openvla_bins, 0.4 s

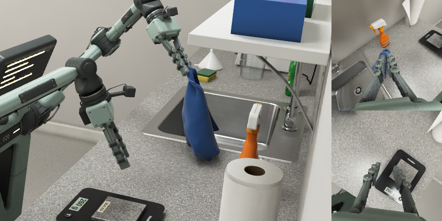R -105 111 1312, 35 84 41, 10 40 -91, 40. L 57 -119 1530, 46 85 -24, -72 20 -67, 3. Camera 1623, 7 -93 -36

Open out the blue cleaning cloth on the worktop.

134 117 155 139 111 77 79 126 90 110 107 143 112 0
